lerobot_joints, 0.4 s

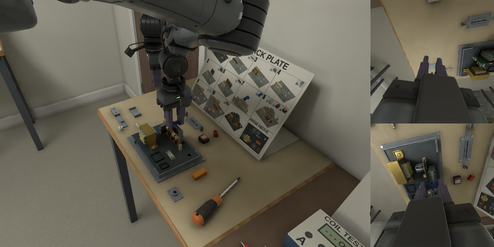R joints 65 7 -106 80 -67 -21 73, 388 1 92, 0 0 -100, 100 -1 0, 32. L joints 42 36 -60 86 -83 -37 107, 441 214 118, 0 -1 -100, -36 -93 1, 20. Torso joints 657. Base. Camera 47 -577 630, 43 65 -63, 84 -55 0
{"right_j1.pos": 64.9, "right_j2.pos": 7.2, "right_j3.pos": -105.6, "right_j4.pos": 80.0, "right_j5.pos": -67.0, "right_j6.pos": -21.2, "right_j7.pos": 72.5, "right_grip.pos": 34, "left_j1.pos": 41.7, "left_j2.pos": 35.8, "left_j3.pos": -60.4, "left_j4.pos": 86.5, "left_j5.pos": -83.4, "left_j6.pos": -36.8, "left_j7.pos": 107.3, "left_grip.pos": 22, "t1.pos": 656.9, "forward.pos": 0.0, "left.pos": 0.0, "turn_left.pos": 0.0}

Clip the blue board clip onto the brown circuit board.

{"right_j1.pos": 64.6, "right_j2.pos": 6.9, "right_j3.pos": -105.7, "right_j4.pos": 79.3, "right_j5.pos": -66.7, "right_j6.pos": -21.2, "right_j7.pos": 72.2, "right_grip.pos": 27, "left_j1.pos": 41.7, "left_j2.pos": 35.8, "left_j3.pos": -60.4, "left_j4.pos": 86.5, "left_j5.pos": -83.4, "left_j6.pos": -36.8, "left_j7.pos": 107.3, "left_grip.pos": 22, "t1.pos": 656.9, "forward.pos": 0.0, "left.pos": 0.1, "turn_left.pos": 0.0}
